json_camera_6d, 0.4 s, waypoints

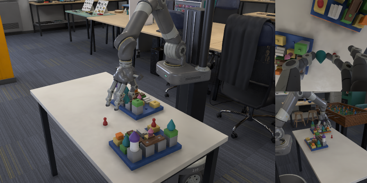R -58 35 1227, -1 91 41, -67 30 -68, 30, tips 0 -29 176, 30 94 176, 0 25 178, -30 94 176. Base. Camera 684, 0 -91 -42
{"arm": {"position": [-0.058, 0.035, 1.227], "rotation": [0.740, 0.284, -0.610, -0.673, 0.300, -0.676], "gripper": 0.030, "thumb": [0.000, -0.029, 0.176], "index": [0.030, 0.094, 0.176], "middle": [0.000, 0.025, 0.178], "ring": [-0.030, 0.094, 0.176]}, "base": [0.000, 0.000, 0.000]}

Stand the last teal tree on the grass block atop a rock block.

{"arm": {"position": [-0.015, 0.007, 1.264], "rotation": [0.739, 0.285, -0.610, -0.673, 0.308, -0.672], "gripper": 0.016, "thumb": [0.000, -0.018, 0.173], "index": [0.030, 0.094, 0.176], "middle": [0.000, 0.009, 0.173], "ring": [-0.030, 0.094, 0.176]}, "base": [0.000, 0.000, 0.000]}
